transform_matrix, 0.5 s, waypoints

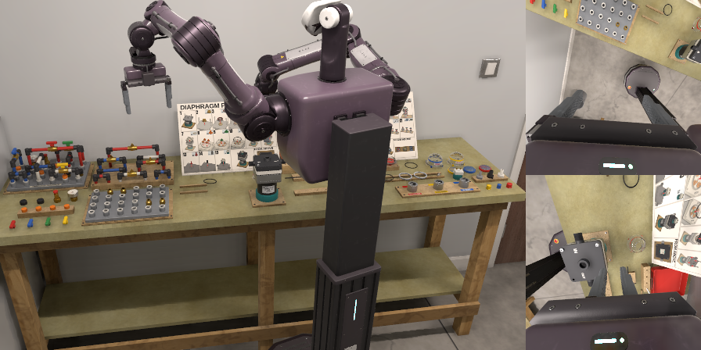R 495 0 233, 1 0 -100, 95 -31 1, 24. L 313 467 497, 0 0 -100, 0 -100 0, 110. Base. Camera -1135 756 1064, 80 -36 -49, -41 -91 0
right matrix: 0.312 0.950 0.010 0.495 0.950 -0.313 0.001 0.000 0.004 0.009 -1.000 0.233; gripper: 0.024
left matrix: 1.000 0.000 -0.002 0.313 0.000 -1.000 -0.003 0.467 -0.002 0.003 -1.000 0.497; gripper: 0.110
base: 0.000 0.000 0.000

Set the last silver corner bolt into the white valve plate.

right matrix: 0.412 0.911 0.000 0.533 0.911 -0.412 -0.001 -0.117 -0.001 0.000 -1.000 0.209
left matrix: 1.000 0.000 -0.002 0.314 0.000 -1.000 -0.003 0.466 -0.002 0.003 -1.000 0.497
